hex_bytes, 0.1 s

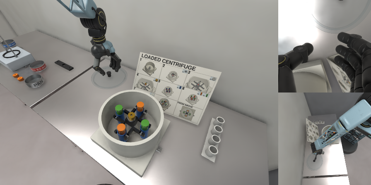R -178 468 615, 6 100 4, 75 -7 66, 50, tips 0 -37 176, 30 36 178, 0 35 178, -30 36 178. Camera 640, 1 74 68, 100 -1 0

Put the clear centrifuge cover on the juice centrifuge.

91D8638C57E77F7800AC9800800800800800800800800800800800800
